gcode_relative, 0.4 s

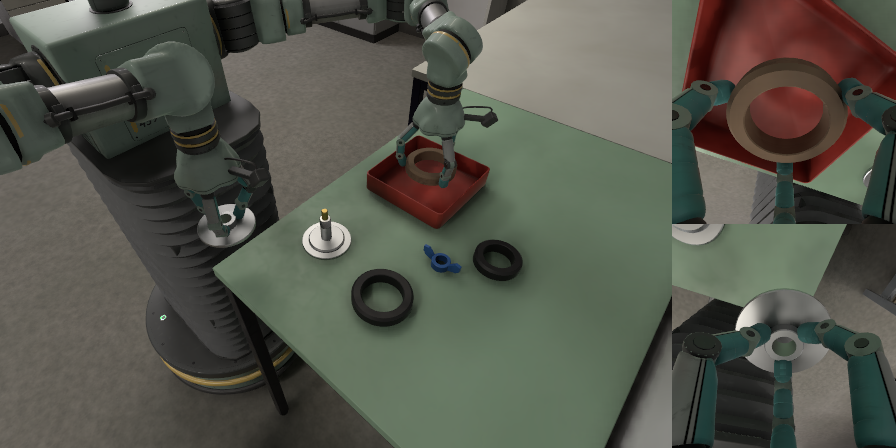R 353 -64 124, 0 0 -100, -18 -98 0, 29, tips 0 -22 146, 20 11 145, -21 11 145. L 482 345 65, 0 0 -100, 86 -50 0, 97, tips 0 59 147, 48 -26 147, -48 -26 147. Camera 804 -247 582, -49 47 -73, 72 69 -3

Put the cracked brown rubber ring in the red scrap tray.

T1 G91 G1 X0.0 Y0.0 Z0.0 A0.0 B0.0 C0.0 S14.0
T1 M100 (index) 1.1 0.0 0.1
T2 G91 G1 X0.0 Y0.2 Z-28.5 A0.0 B0.0 C0.0 S81.2
